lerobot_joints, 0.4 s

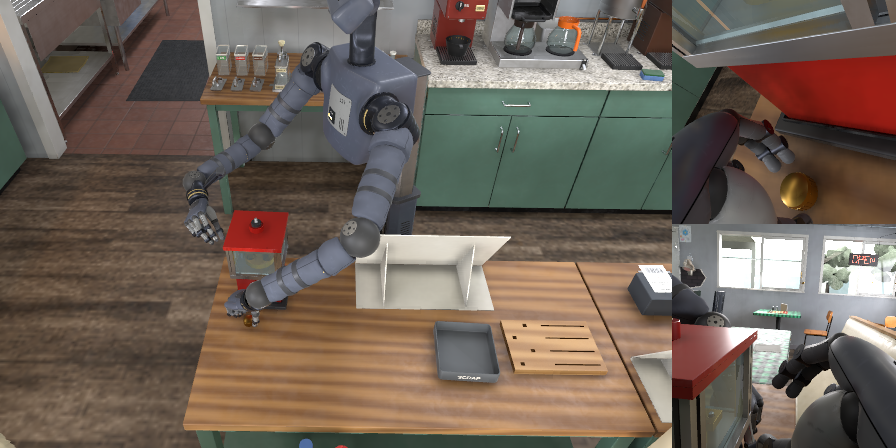R joints 34 15 -39 69 108 -53 -47, 546 55 982, -23 75 -62, 57 62 53, 41, tips 15 19 124, 24 75 125, 6 75 125, -10 40 66, -21 39 60. L joints 61 43 -101 67 127 -35 -79, 533 233 807, -1 0 -100, -30 95 0, 46, tips 15 -16 124, 23 -77 125, 6 -77 125, -10 -40 65, -21 -39 59. Torso joints 814. Base. Camera 759 1207 2000, -35 -67 -65, -89 46 1
{"right_j1.pos": 34.3, "right_j2.pos": 14.8, "right_j3.pos": -38.7, "right_j4.pos": 69.0, "right_j5.pos": 108.3, "right_j6.pos": -53.1, "right_j7.pos": -46.6, "right_grip.pos": 43, "right_thumb_x.pos": 15.2, "right_thumb_y.pos": 18.9, "right_thumb_z.pos": 124.5, "right_index_x.pos": 24.0, "right_index_y.pos": 74.8, "right_index_z.pos": 125.3, "right_middle_x.pos": 6.1, "right_middle_y.pos": 74.8, "right_middle_z.pos": 125.3, "right_ring_x.pos": -9.6, "right_ring_y.pos": 40.0, "right_ring_z.pos": 65.9, "right_little_x.pos": -21.3, "right_little_y.pos": 38.7, "right_little_z.pos": 59.8, "left_j1.pos": 60.9, "left_j2.pos": 43.4, "left_j3.pos": -100.7, "left_j4.pos": 66.8, "left_j5.pos": 127.5, "left_j6.pos": -35.2, "left_j7.pos": -78.6, "left_grip.pos": 48, "left_thumb_x.pos": 15.3, "left_thumb_y.pos": -15.9, "left_thumb_z.pos": 124.3, "left_index_x.pos": 23.4, "left_index_y.pos": -76.7, "left_index_z.pos": 125.4, "left_middle_x.pos": 5.8, "left_middle_y.pos": -77.2, "left_middle_z.pos": 125.2, "left_ring_x.pos": -10.1, "left_ring_y.pos": -40.4, "left_ring_z.pos": 65.0, "left_little_x.pos": -21.0, "left_little_y.pos": -39.2, "left_little_z.pos": 59.1, "t1.pos": 814.0, "forward.pos": 0.0, "left.pos": 0.0, "turn_left.pos": 0.0}

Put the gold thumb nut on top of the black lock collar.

{"right_j1.pos": 34.3, "right_j2.pos": 14.8, "right_j3.pos": -38.7, "right_j4.pos": 69.0, "right_j5.pos": 108.3, "right_j6.pos": -53.1, "right_j7.pos": -46.6, "right_grip.pos": 43, "right_thumb_x.pos": 15.2, "right_thumb_y.pos": 18.5, "right_thumb_z.pos": 124.4, "right_index_x.pos": 24.0, "right_index_y.pos": 75.3, "right_index_z.pos": 125.3, "right_middle_x.pos": 6.1, "right_middle_y.pos": 75.3, "right_middle_z.pos": 125.3, "right_ring_x.pos": -9.6, "right_ring_y.pos": 39.9, "right_ring_z.pos": 65.8, "right_little_x.pos": -21.3, "right_little_y.pos": 38.6, "right_little_z.pos": 59.8, "left_j1.pos": 59.3, "left_j2.pos": 42.5, "left_j3.pos": -99.7, "left_j4.pos": 65.1, "left_j5.pos": 127.7, "left_j6.pos": -34.9, "left_j7.pos": -80.1, "left_grip.pos": 50, "left_thumb_x.pos": 15.3, "left_thumb_y.pos": -14.9, "left_thumb_z.pos": 124.3, "left_index_x.pos": 23.4, "left_index_y.pos": -77.7, "left_index_z.pos": 125.4, "left_middle_x.pos": 6.8, "left_middle_y.pos": -78.2, "left_middle_z.pos": 125.2, "left_ring_x.pos": -10.1, "left_ring_y.pos": -40.4, "left_ring_z.pos": 66.0, "left_little_x.pos": -21.4, "left_little_y.pos": -39.4, "left_little_z.pos": 59.3, "t1.pos": 814.0, "forward.pos": 0.1, "left.pos": 0.0, "turn_left.pos": 0.0}
